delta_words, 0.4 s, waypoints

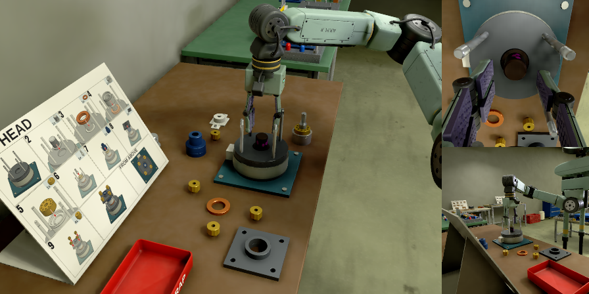R 97 508 876, 0 100 0, 95 0 -31, 49. Base. Camera 643, 0 55 84, 100 1 0

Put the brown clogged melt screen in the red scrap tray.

R right 1 down 38 away 1 tipaway 0 close 8 B500500500
